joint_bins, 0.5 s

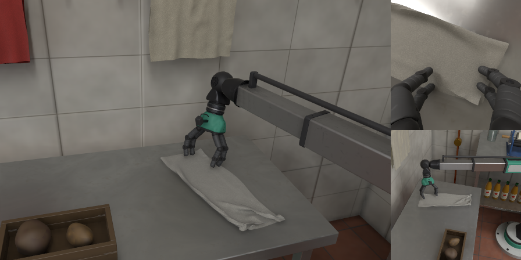R joints -16 228 228 19 -97 -19, 897 332 742, -20 28 -94, 81 59 0, 86, tips 18 -51 147, 18 51 147, -18 51 147, -18 -53 147. Torso joints 642. Camera -31 702 1350, 84 -31 -46, -32 -95 5

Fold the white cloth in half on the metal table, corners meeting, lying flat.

127 130 130 127 128 128 193 128 126 128 128 130 128 128 133 128 128 125 127 128
